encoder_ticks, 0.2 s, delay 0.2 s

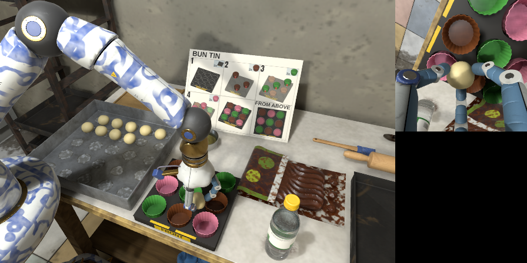R joints 38 45 -31 93 29 50 -85, 317 -436 98, 0 0 -100, 100 8 0, 38, tips 0 -27 146, 23 13 147, -23 13 146. Torso joints 557. Base. Camera -77 -647 706, 68 35 -64, 44 -90 -3
2477,2560,1692,3108,2374,2617,1079,38,0,-27,146,23,13,147,-23,13,146,557,0,0,2048

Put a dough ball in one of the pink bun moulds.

2551,2626,1718,3053,2390,2599,1034,35,0,-26,146,22,13,146,-22,13,146,557,0,0,2048
